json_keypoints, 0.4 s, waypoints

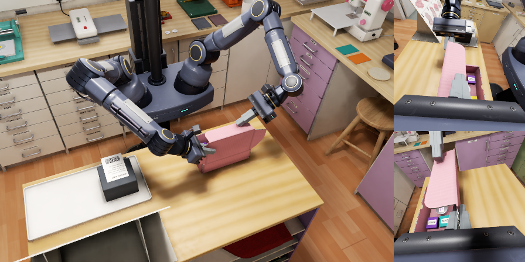R 538 16 145, -3 82 -58, 100 -2 -8, 2. L 504 141 205, -7 -82 -57, -100 3 8, 0. Base. Camera 1211 -355 1051, -62 29 -73, 40 92 2
{"right": {"points": [542.1, -81.8, 213.5, 527.1, 16.5, 145.4, 549.4, 16.1, 143.6]}, "left": {"points": [512.2, 239.7, 273.2, 494.1, 141.4, 206.0, 514.0, 140.8, 204.5]}, "base": [0.0, 0.0, 0.000]}

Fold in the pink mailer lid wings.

{"right": {"points": [542.5, -82.9, 207.7, 529.0, 15.7, 139.8, 549.4, 15.0, 137.8]}, "left": {"points": [525.5, 303.8, 283.0, 500.7, 206.5, 215.4, 532.6, 205.4, 212.8]}}
